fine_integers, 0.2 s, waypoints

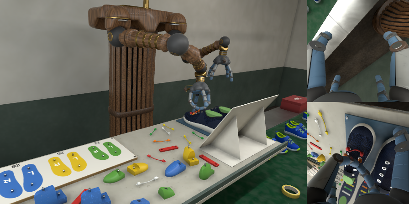R 489 114 95, 36 -33 -88, 58 81 -7, 0, tips 0 -8 164, 131 0 169, 0 8 165, -131 0 169. L 267 605 220, 0 0 -100, 0 -100 0, 195, tips 0 110 179, 110 0 179, 0 -110 179, -110 0 179. Base. Camera 1336 -947 557, -74 60 -31, 62 79 4
48904,11429,9528,7926,25495,-2948,0,0,-813,16442,13096,14,16858,-45,798,16492,-13130,-21,16880,26678,60512,21956,31397,-2,-32,19540,0,10975,17883,10984,0,17878,-1,-10980,17880,-10983,0,17879,0,0,0

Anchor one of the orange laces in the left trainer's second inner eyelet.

49055,11137,9157,7929,25493,-2950,0,0,-383,16078,13072,14,16907,-45,222,16111,-13066,-21,16850,26691,60488,21966,31401,-1,-41,19540,0,10976,17883,10985,0,17878,-1,-10980,17880,-10983,0,17879,16,10,2
